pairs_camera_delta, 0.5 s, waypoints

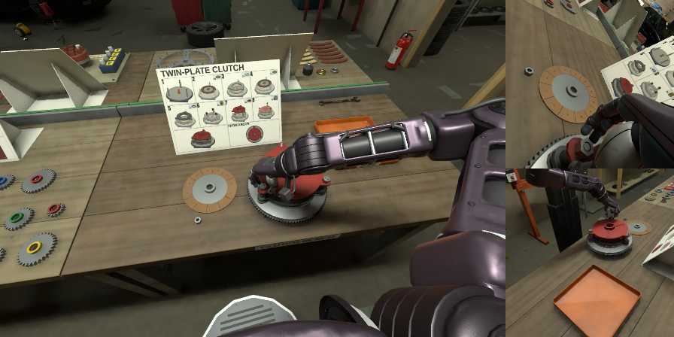R 30 49 557, 1 62 78, -81 -46 37, 29, tips 13 18 105, 20 60 105, 5 60 106, -8 34 56, -18 33 50. Base. Head -13 52. Camera 1446, 0 -62 -79

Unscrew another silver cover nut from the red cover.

position x=-1 y=-1 z=+0 rotation rx=+0.4 ry=+30.7 rz=+39.3 thumb thumb_x=+0 thumb_y=+0 thumb_z=+0 index index_x=+0 index_y=+1 index_z=+0 middle middle_x=+0 middle_y=+0 middle_z=+0 ring ring_x=+0 ring_y=+0 ring_z=+0 little little_x=+0 little_y=+0 little_z=+0 | base forward=+0 left=+0 turn_left=+0.0
